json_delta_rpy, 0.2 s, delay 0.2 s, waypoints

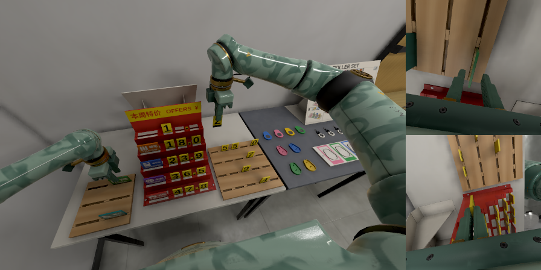R 495 -160 261, -1 -1 -100, -100 -1 1, 4. L 445 277 70, 0 1 -100, 100 1 0, 30. Base. Camera 118 -17 592, 66 -15 -74, -22 -98 0

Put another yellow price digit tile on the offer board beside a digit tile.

{"right": {"position": {"x": 18.4, "y": 95.5, "z": 28.0}, "rotation": {"roll": 0.3, "pitch": -0.3, "yaw": -0.2}, "grip": 0.00}, "left": {"position": {"x": 0.0, "y": 0.2, "z": -0.1}, "rotation": {"roll": -0.4, "pitch": 0.0, "yaw": -0.3}}, "base": {"forward": 0.2, "left": 0.1, "turn_left": 0.0}}
